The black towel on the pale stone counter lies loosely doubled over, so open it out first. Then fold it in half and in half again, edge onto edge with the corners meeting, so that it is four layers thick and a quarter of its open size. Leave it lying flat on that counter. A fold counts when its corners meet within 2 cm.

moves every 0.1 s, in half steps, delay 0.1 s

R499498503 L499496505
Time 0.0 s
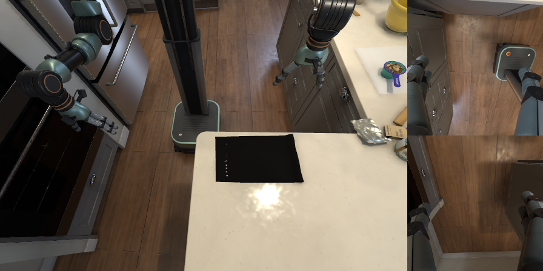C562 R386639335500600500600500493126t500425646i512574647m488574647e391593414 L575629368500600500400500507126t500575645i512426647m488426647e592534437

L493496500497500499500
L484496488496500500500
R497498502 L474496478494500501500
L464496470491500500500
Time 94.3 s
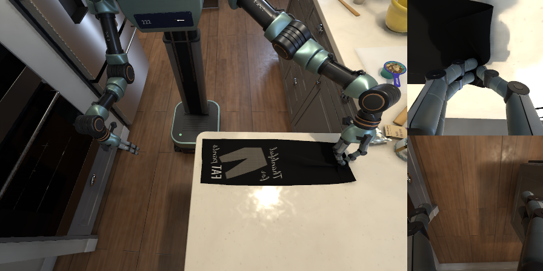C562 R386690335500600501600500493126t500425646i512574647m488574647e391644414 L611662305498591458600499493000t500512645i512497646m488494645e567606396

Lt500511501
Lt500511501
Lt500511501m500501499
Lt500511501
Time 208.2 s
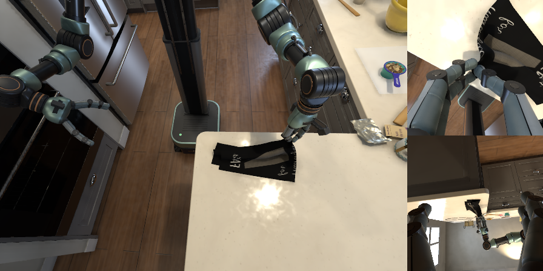C562 R395628334572570494513495599126t500425645i512574647m488574647e365605415 L564645321499599489411494456000t500507646i512495647m488495648e554598406

L507490508499516498500
L505494509497512499500
L504496507497510499500
hold
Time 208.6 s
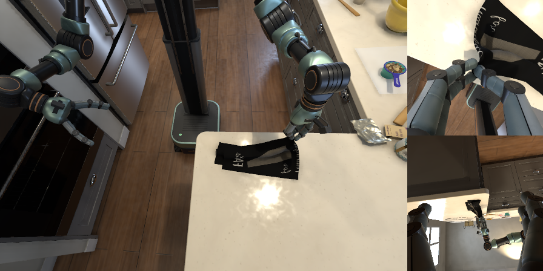C562 R395628334572570494513495599126t500425645i512574647m488574647e365605415 L566644322499599488406495467000t500507646i512495647m488495648e556597408

hold
hold
hold
L501496506500502500500
L504498511502506499500
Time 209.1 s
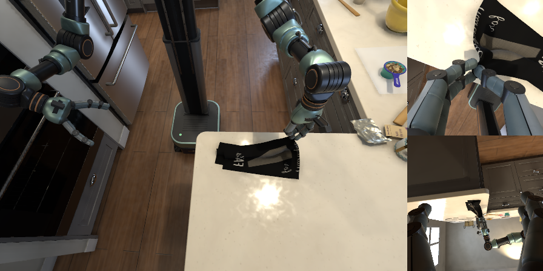C562 R395628334572570494513495599126t500425645i512574647m488574647e365605415 L566644322499599487405495469000t500507646i512495647m488495648e557597408

L506502515502510499500
L506506515502512499500
L507508517502512499500
L509512516501514497500
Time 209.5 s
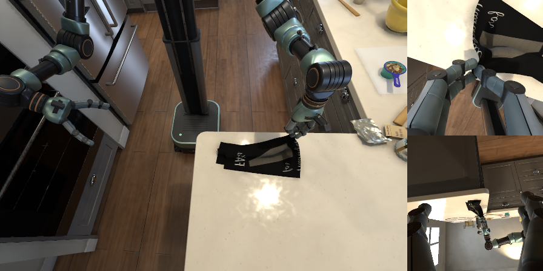C562 R395628334572570494513495599126t500425645i512574647m488574647e365605415 L568644325499599489403496475000t500507646i512495647m488495648e558597410

L509516516501516497500
L507518517502514499500
L504522516502514499500
L503524514501514497500
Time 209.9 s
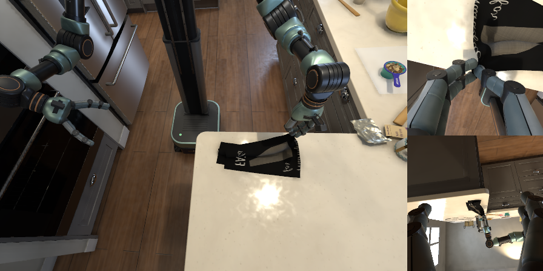C562 R395628334572570494513495599126t500425645i512574647m488574647e365605415 L569648328499599490401498486000t500507646i512495647m488495648e559597413

L502528512499512498500
L501532511499512498500
L503534510499512498500
L503534510500510500500
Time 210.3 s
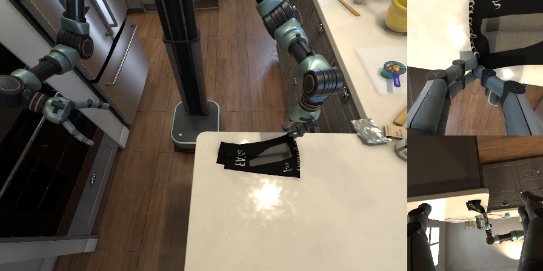C562 R395628334572570494513495599126t500425645i512574647m488574647e365605415 L570655330499599490400499496000t500507646i512495647m488495648e559599415

L502530508500508500500
L500520504499506498500
L498510504
hold
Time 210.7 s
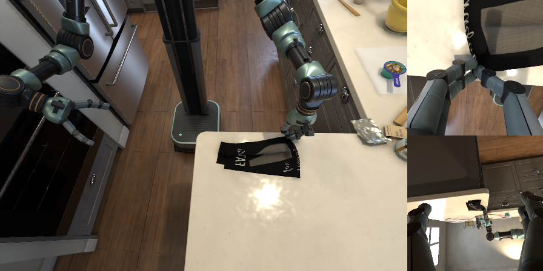C562 R395628334572570494513495599126t500425645i512574647m488574647e365605415 L571662331499600490400499503000t500507646i512495647m488495648e558600416

L499498503
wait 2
Lt500493495i500504497m500506496
L499496503t500508499i500490499m500491499
L499494503t500519499i500481499m500481499
